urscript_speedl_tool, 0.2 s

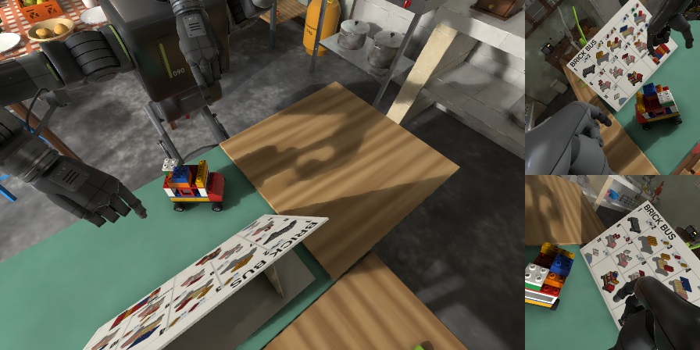R -275 430 208, 0 100 0, 94 0 -33, 52, tips 15 1 124, 15 93 125, 7 44 74, -10 41 66, -21 39 60. L -135 353 466, 0 100 0, -38 0 93, 55, tips 15 1 125, 15 -94 125, 6 -44 74, -10 -40 66, -21 -39 60. Base. Camera 592, 0 84 55, 100 1 0

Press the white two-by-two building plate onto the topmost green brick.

speedl(in_tool([0.000, -0.002, 0.000, 0.00, 0.00, 0.00]), a=5) # right
rq_move(116) # right
set_thumb([0.000, 0.000, 0.000]) # right
set_index([0.000, 0.000, 0.000]) # right
set_middle([0.000, 0.000, 0.000]) # right
set_ring([0.000, 0.000, 0.000]) # right
set_little([0.000, 0.000, 0.000]) # right
speedl(in_tool([-0.092, 0.069, 0.014, 0.03, 0.02, -0.16]), a=5) # left
rq_move(109) # left
set_thumb([0.000, 0.000, 0.000]) # left
set_index([0.000, 0.000, 0.000]) # left
set_middle([0.000, 0.000, 0.000]) # left
set_ring([0.000, 0.000, 0.000]) # left
set_little([0.000, 0.000, 0.000]) # left
set_base([0.000, 0.000, 0.00])
